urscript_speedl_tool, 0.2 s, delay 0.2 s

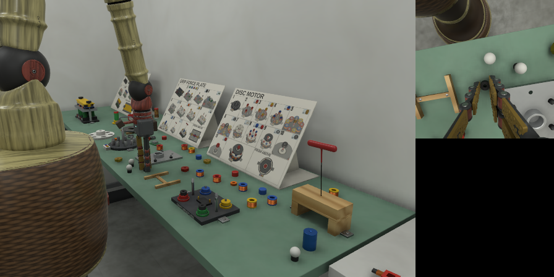R -231 428 1135, 0 100 0, -42 0 91, 19. Base. Camera 449, 0 28 96, 100 1 0

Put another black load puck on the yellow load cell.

speedl(in_tool([0.001, -0.002, -0.014, 0.00, 0.00, 0.00]), a=5)
rq_move(254)
set_base([0.000, 0.000, 0.00])
